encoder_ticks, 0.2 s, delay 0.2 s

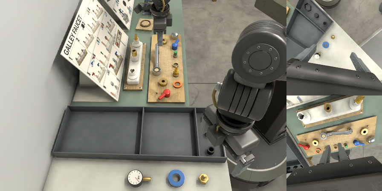R joints 109 37 -117 113 -70 7 12, 488 -274 150, 0 -1 -100, -48 -88 0, 24. L joints 110 24 -110 78 -83 20 142, 602 250 239, 0 0 -100, 0 100 0, 110. Torso joints 785. Camera 838 406 761, -22 -58 -78, -90 42 -7
3285,2472,716,3334,1247,2133,2187,24,3303,2326,801,2936,1100,2279,3659,110,785

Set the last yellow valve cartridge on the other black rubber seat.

3230,2371,733,3369,1278,2079,2329,24,3304,2326,801,2936,1100,2279,3659,110,785
